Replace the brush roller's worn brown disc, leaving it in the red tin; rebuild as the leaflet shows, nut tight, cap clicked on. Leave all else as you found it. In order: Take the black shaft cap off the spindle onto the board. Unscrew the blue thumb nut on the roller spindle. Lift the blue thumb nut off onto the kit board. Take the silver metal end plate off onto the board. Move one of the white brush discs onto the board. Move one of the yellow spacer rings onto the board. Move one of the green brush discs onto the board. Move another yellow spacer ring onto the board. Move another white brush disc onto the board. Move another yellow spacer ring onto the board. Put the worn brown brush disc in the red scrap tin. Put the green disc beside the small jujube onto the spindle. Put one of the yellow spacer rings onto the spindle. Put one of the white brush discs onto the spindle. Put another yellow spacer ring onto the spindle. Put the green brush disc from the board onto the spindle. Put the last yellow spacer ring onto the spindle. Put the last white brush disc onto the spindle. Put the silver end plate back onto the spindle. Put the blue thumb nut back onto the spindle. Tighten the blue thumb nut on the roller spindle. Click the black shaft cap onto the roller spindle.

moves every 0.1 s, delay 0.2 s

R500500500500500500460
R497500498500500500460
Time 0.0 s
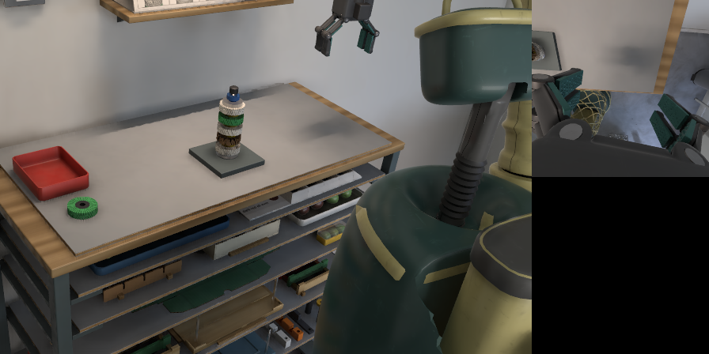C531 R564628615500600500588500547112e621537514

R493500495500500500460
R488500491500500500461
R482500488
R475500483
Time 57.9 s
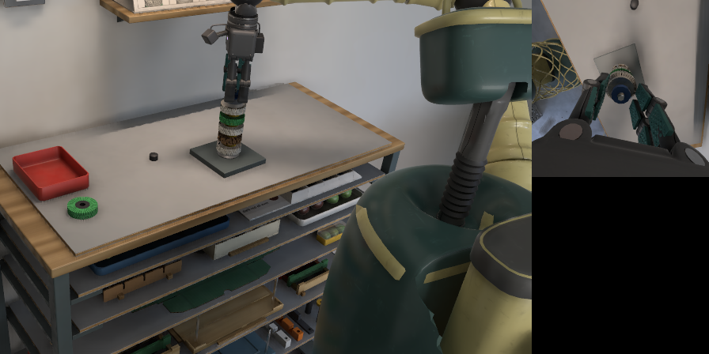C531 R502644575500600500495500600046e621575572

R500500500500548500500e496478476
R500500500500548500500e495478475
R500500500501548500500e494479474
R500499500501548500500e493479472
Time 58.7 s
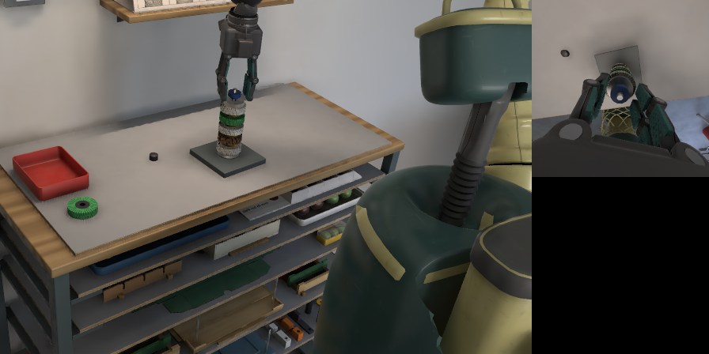C531 R502644575500600500600500507046e614554548

R500500500501548500500e485483465
R500500500501548500500e484485464
R500500500500548500500e483487463
R500500500500548500500e481489463
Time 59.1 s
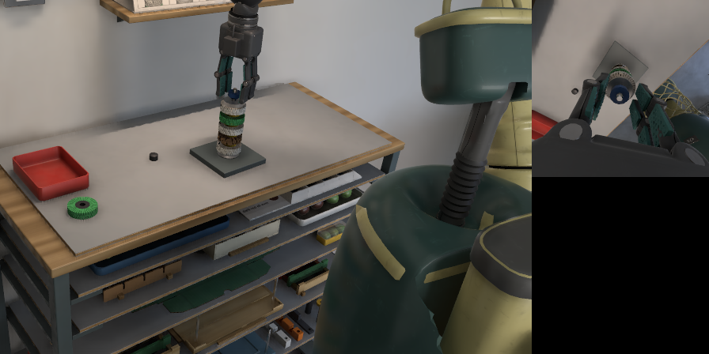C531 R502644575500600500585500447046e609548537

R500499499500547500500e480490463
R500499499501543500500e481492465
R500500500501537500500
R500500501500529500500
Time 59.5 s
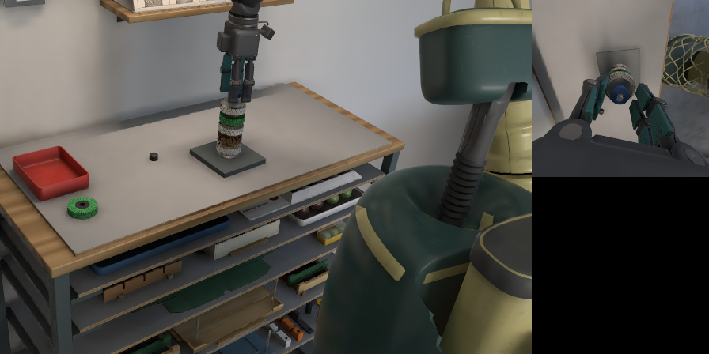C531 R502644575500600500522500402046e598543518

R500500500500521500500
R500500500500511500500
hold
hold
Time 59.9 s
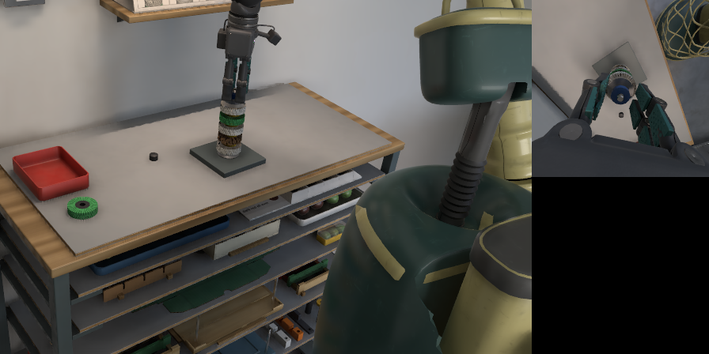C531 R502644575500600500490500401046e594542511

R500500500500500500460
R500500499500500500460
R500500499500500500460
R500500500500500500474
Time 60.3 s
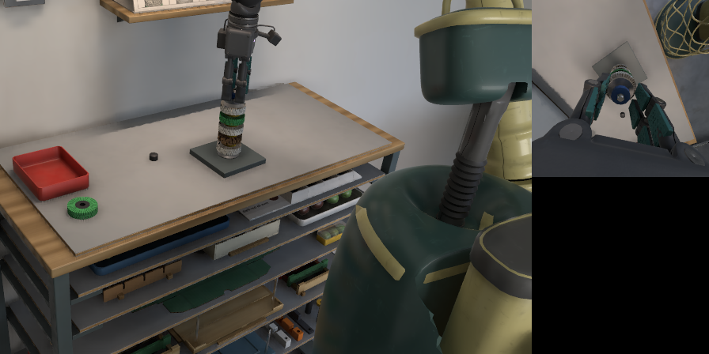C531 R502644575500600500489500401026e593542510

hold
hold
R500499500500492500500
R500499500500483500500e510501514
R500499500500472500500e516502524
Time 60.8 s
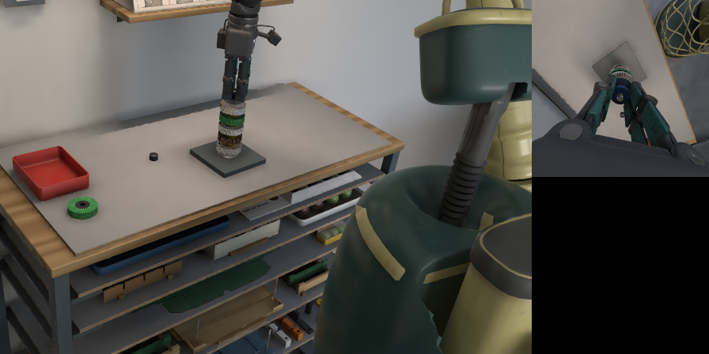C531 R502644575500600500489500401025e593542510

R500499500500463500500e519504530
R500500500500458500500e520506533
R500500500500458500500e519508534
R500500500500458500500e518509533
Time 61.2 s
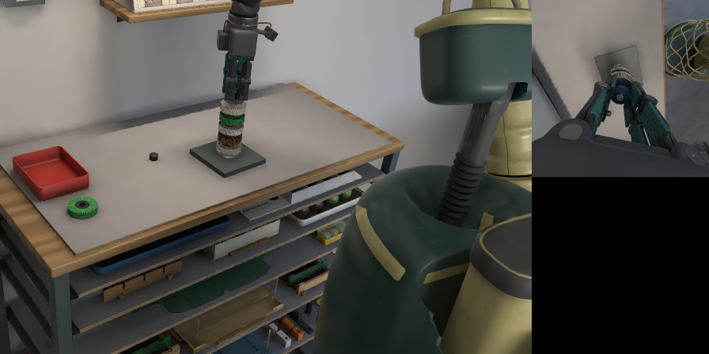C531 R502643575500600500528500404025e599543519

R500500499500458500500e517511533
R500500499500458500500e516513533
R500499500499458500500e514514531
R500499499499458500500e513515531
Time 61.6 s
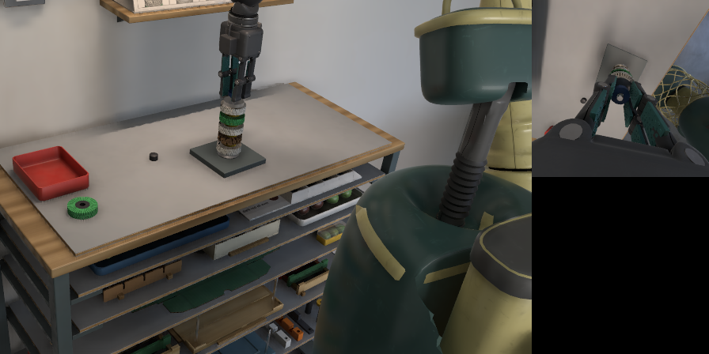C531 R502644575500600501580500440025e608547533

R500500499500458500500e512516530
R501500500500458500500e511516529
R500500499500458499500e509518528
R500500499500459499500e508518527
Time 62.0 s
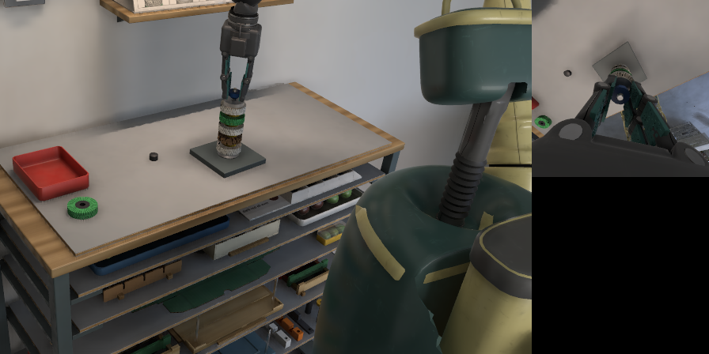C531 R502643575500600501600500508025e615555549

R501500500500458499500e507519526
R501500500499458500500e507519524
R501500500499458500500e506519523
R501501499500458500500e504519522
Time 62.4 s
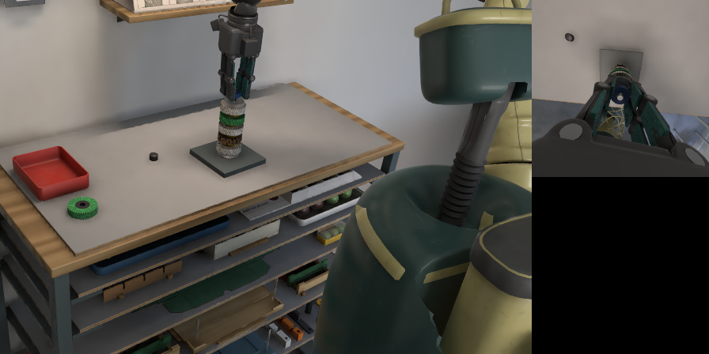C531 R501643575500600501581499559025e618561558

R501500499500460500500e503518520
R501500500500468499500e502515515
R501499500500475499500e501512511
R501499500500471500500e502513512
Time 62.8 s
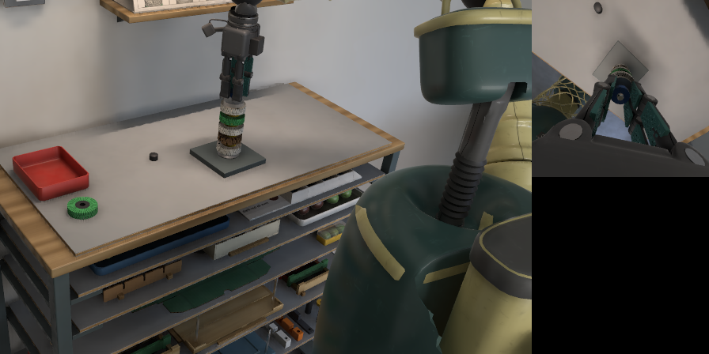C531 R501643575500600500531500595025e621569567

R501499499500464500500e502516515
R501500499500460500500e501518516
R501501500500459499500e500519516
R501500500500458500500e500519515
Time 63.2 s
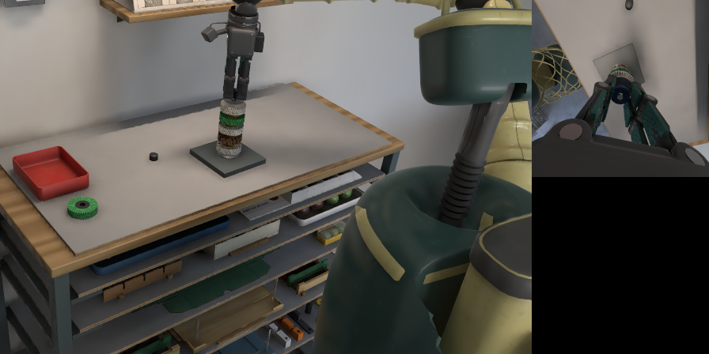C531 R501643575500600500485500599025e622575573

R501500500500458500500e499518514
R501500500500459500500e498518513
R500500500500459499500e498517513
R500500500500458499500e497517512
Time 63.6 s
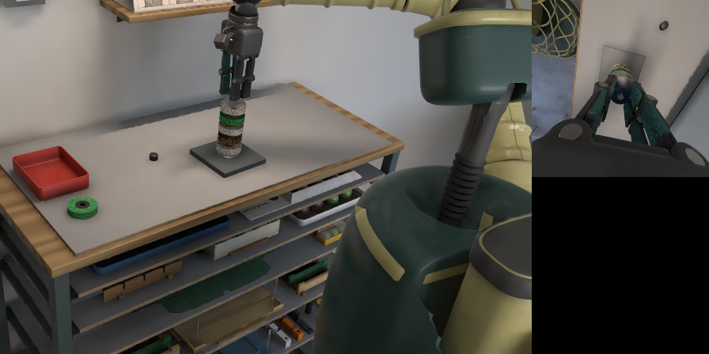C531 R501643575500600500430499571025e622583579

R500500499500459500500e498517511
R500501500500459500500e498517510
R500500500500459500500e498516509
R500500500500458500500e497516509
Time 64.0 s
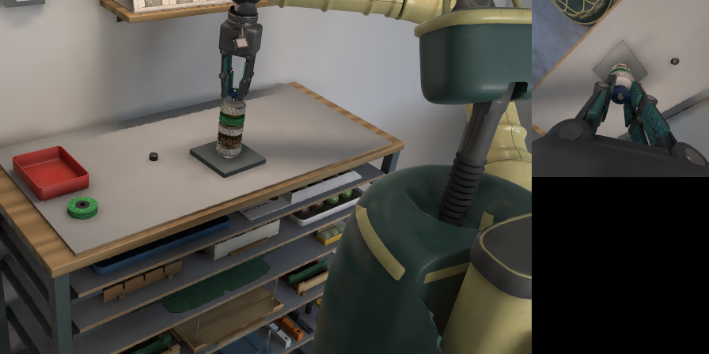C531 R502643575500600500400500509025e621592585

R500500500500458500500e497516509
R500501500500458499500e496516509
R500501500500459499500e496516508
R500500500500462500500e497514507
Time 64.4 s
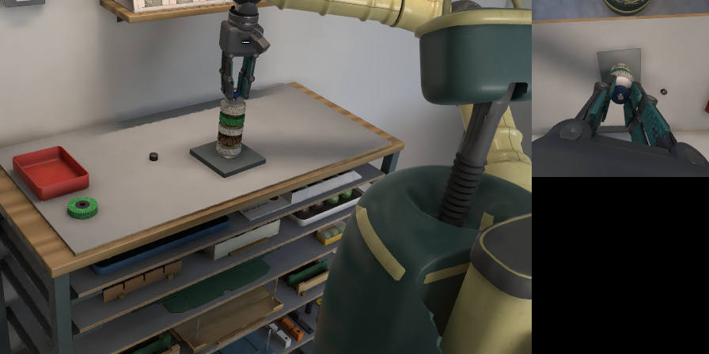C531 R502643575500600500414500449024e620599589

R500500500500466500500e498513506
R500500500500468500500e498511505
R500500499500469500500e497511504
R500499500500474500500e498509503
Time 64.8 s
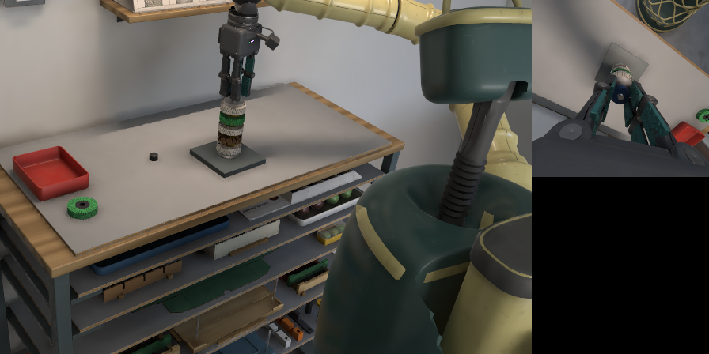C531 R502643575500600500449500414024e619604592

R500499500500480500500e498507503
R500500500500489500500
hold
hold
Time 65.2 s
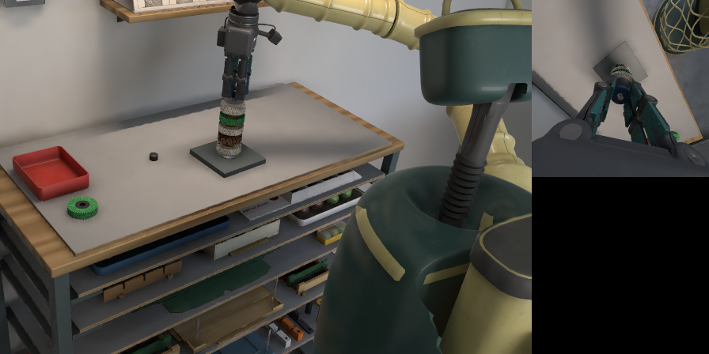C531 R502643575500600500486500401024e618608593

R500499500500500500500
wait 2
R500498499
R500496499
R500493500
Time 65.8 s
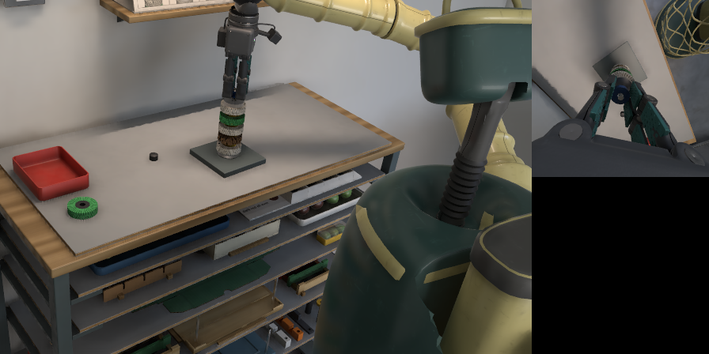C531 R502643575500600500489500401024e618608593

R500491500
R500490500
R500489500
R500489500
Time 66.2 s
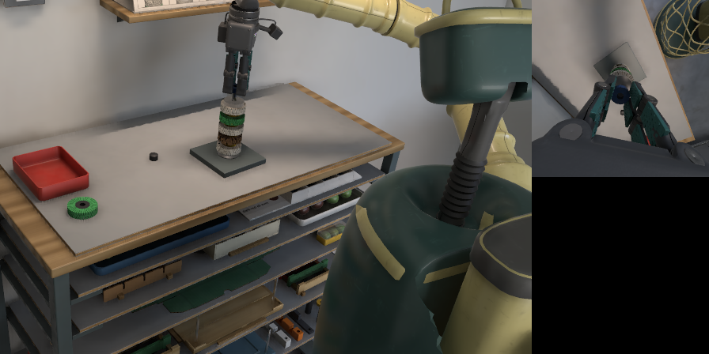C531 R502639575500600500489500401024e618606593

R500490499
R500494499
hold
hold
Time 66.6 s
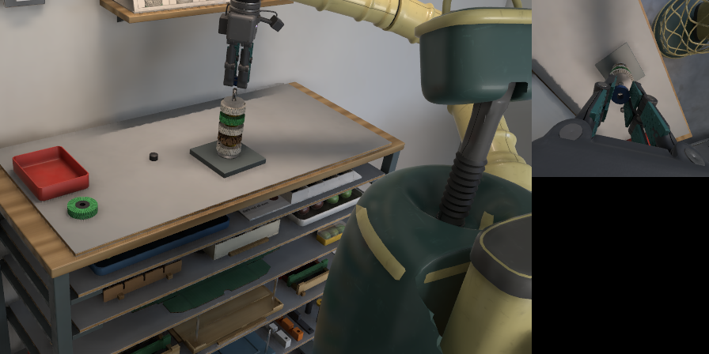C531 R502635575500600500489500401024e618604592

R498499498500505500500e496500499
R495499497500511500500e495498498
R494499496500515500500e494494496
R494499496500517500500e495492495
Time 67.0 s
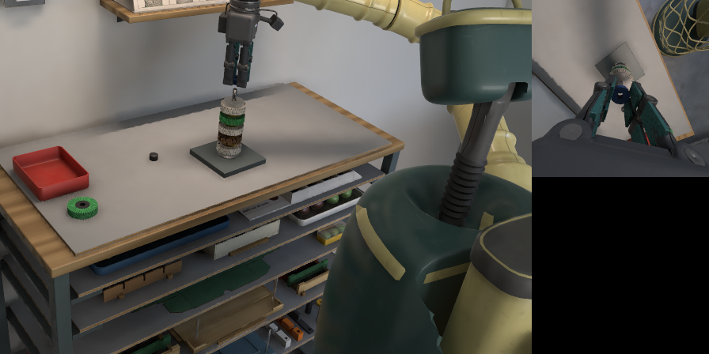C531 R501635574500600500481500402024e617604591

R494498496500518500500e495492495
R494498496500518500500e496492495
R494499496500518500500e496492495
R495499495500517500500e496493495
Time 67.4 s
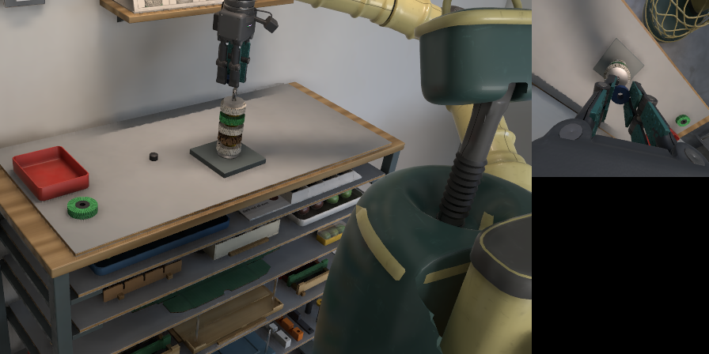C531 R499635573500600500459500409024e615601590

R494498496500517500500e496493495
R494499496500518500500e496492495
R494499496500518500500e497492495
R495498496500517501500e497492495
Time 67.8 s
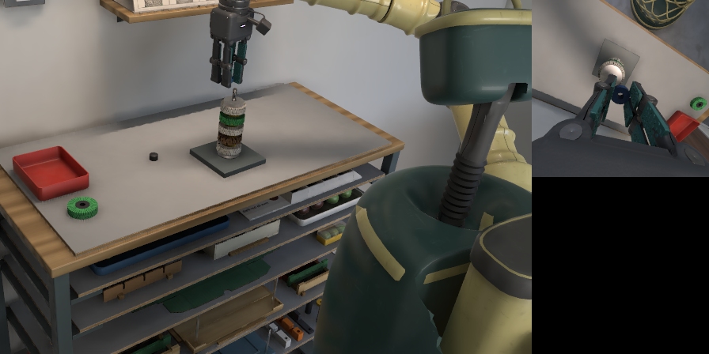C531 R496634571500600500434500425024e613597587

R495498496500518500500e497492494
R494499496500518500500e496492494
R493499495500517500500e495492494
R494498495500517500500e496492494
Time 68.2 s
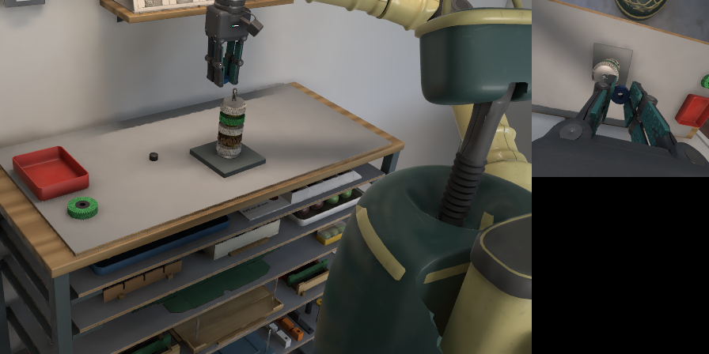C531 R494634570500600500418500443024e612594585

R494498496500518500500e496492494
R494498497500518500500e495492493
R494498496501517500500e495492493
R494499495501518500500
